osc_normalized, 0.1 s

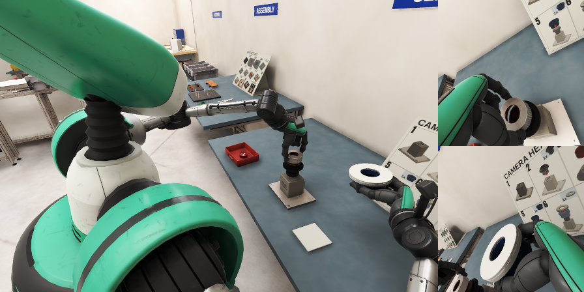R 580 -205 187, 19 97 -18, 98 -20 -8, 68, tips 17 13 125, 25 89 126, 4 103 125, -12 103 122, -28 101 104. L 584 24 169, -1 -1 -100, -100 9 1, 32, tips 15 -14 124, 15 -78 125, 7 -45 62, -10 -43 56, -22 -42 51. Base. Camera 19 -399 596, 47 73 -49, 81 -58 -8

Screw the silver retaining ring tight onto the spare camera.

[0.000, 0.000, 0.000, 0.000, 0.000, 0.000, -0.11, 0.000, 0.000, 0.000, 0.000, 0.000, 0.000, 0.000, 0.000, 0.000, 0.000, 0.000, 0.000, 0.000, 0.000, 0.000, 0.002, -0.001, -0.023, 0.000, 0.000, 0.000, 0.64, 0.000, 0.000, 0.000, 0.000, 0.000, 0.000, 0.000, 0.000, 0.000, 0.000, 0.000, 0.000, 0.000, 0.000, 0.000, 0.000, 0.000, 0.000]
